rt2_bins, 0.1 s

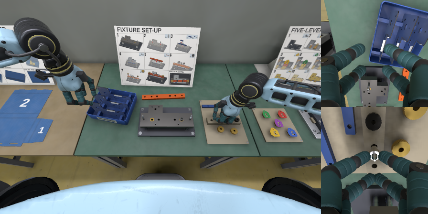R 399 -270 50, 0 12 -99, -100 1 0, 10, tips 18 -13 130, 19 13 130, -19 6 128, -19 -6 128. L 401 270 201, 0 0 -100, 100 0 0, 25, tips 19 21 131, 19 -21 131, -19 -21 131, -19 20 131. Base. Head 0 58. Camera 122 0 587, 53 0 -85, 0 -100 0

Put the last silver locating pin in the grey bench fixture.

0 128 135 135 128 128 109 255 128 129 127 128 127 127 128 127 127 128 129 127 128 128 128 128 128 128 198 128 128 128 128 128 128 128 128 128 128 128 128 128 128 128 128 128
